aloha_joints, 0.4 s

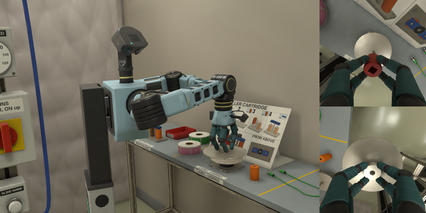R joints 71 109 -57 129 -76 98 -8, 302 -417 227, 0 0 -100, -87 -50 0, 18, tips 19 -18 129, 19 17 129, -19 14 129, -19 -16 129. L joints 99 -6 -104 60 -74 82 23, 495 -81 146, -1 0 -100, 76 -66 -1, 14, tips 20 15 130, 19 -16 130, -19 -15 130, -19 15 130. Torso joints 757. Base. Camera -214 -1376 583, 28 94 -18, 95 -30 -5
[1.736, -0.101, -1.814, 1.056, -1.291, 1.430, 0.402, 0.13, 0.020, 0.015, 0.130, 0.019, -0.016, 0.130, -0.019, -0.015, 0.130, -0.019, 0.015, 0.130, 1.243, 1.909, -0.996, 2.250, -1.322, 1.704, -0.136, 0.16, 0.019, -0.018, 0.129, 0.019, 0.017, 0.129, -0.019, 0.014, 0.129, -0.019, -0.016, 0.129, 0.757, 0.000, 0.000, 0.000]

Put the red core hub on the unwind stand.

[1.725, -0.102, -1.821, 1.054, -1.296, 1.421, 0.402, 0.00, 0.019, 0.001, 0.124, 0.020, 0.007, 0.119, -0.018, 0.008, 0.119, -0.018, -0.007, 0.120, 1.243, 1.909, -0.994, 2.250, -1.320, 1.706, -0.135, 0.03, 0.018, -0.004, 0.124, 0.021, -0.010, 0.113, -0.016, -0.006, 0.119, -0.016, 0.008, 0.116, 0.757, 0.000, 0.000, 0.000]
